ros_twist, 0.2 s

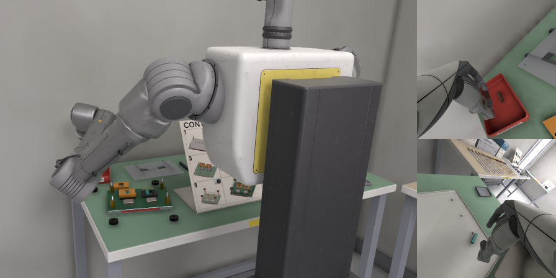R 505 -495 80, 0 0 -100, -91 -43 0, 21, tips 16 25 122, 17 76 124, 7 47 80, -11 43 71. L 739 254 62, -1 -1 -100, -97 26 1, 12, tips 16 -31 123, 18 -70 124, 7 -48 68, -11 -47 60. Base. Camera -638 564 589, 83 -48 -30, -49 -87 4

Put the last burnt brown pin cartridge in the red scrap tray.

right_twist: {linear: {x: 0.001, y: 0.002, z: 0.001}, angular: {x: 0.00, y: 0.00, z: 0.00}}
right_gripper: {position: 0.021}
right_thumb: {thumb_x: 0.000, thumb_y: 0.000, thumb_z: 0.000}
right_index: {index_x: 0.000, index_y: 0.000, index_z: 0.000}
right_middle: {middle_x: 0.000, middle_y: 0.000, middle_z: 0.000}
right_ring: {ring_x: 0.000, ring_y: 0.000, ring_z: 0.000}
left_twist: {linear: {x: 0.027, y: 0.014, z: -0.100}, angular: {x: 0.00, y: 0.00, z: 0.00}}
left_gripper: {position: 0.000}
left_thumb: {thumb_x: 0.000, thumb_y: 0.000, thumb_z: 0.000}
left_index: {index_x: 0.000, index_y: 0.000, index_z: 0.000}
left_middle: {middle_x: 0.000, middle_y: 0.000, middle_z: 0.000}
left_ring: {ring_x: 0.000, ring_y: 0.000, ring_z: 0.000}
cmd_vel: {linear: {x: 0.000, y: 0.000}, angular: {z: 0.00}}
